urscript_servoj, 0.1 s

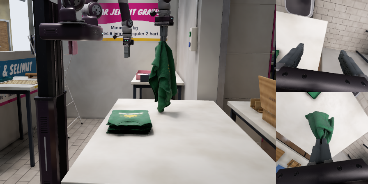R joints -23 43 9 76 0 53 -32, 509 6 430, -1 0 -100, -82 57 0, 3. L joints 43 6 59 101 0 14 -43, 264 377 319, 0 0 -100, 0 100 0, 94. Torso joints 981. Base. Camera 472 -1478 400, -7 98 -18, 100 7 1
servoj([-0.4073, 0.7472, 0.1516, 1.3314, 0.0008, 0.9183, -0.5598]) # right
rq_move(246) # right
servoj([0.7478, 0.1129, 1.0244, 1.7595, 0.0014, 0.2454, -0.7492]) # left
rq_move(0) # left
set_torso([0.981])
set_base([0.000, 0.000, 0.0000])

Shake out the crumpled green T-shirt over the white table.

servoj([-0.4113, 0.7240, 0.1574, 1.3523, 0.0031, 0.8964, -0.5486]) # right
rq_move(255) # right
servoj([0.7485, 0.1114, 1.0246, 1.7612, 0.0020, 0.2453, -0.7505]) # left
set_base([0.000, 0.000, 0.0003])
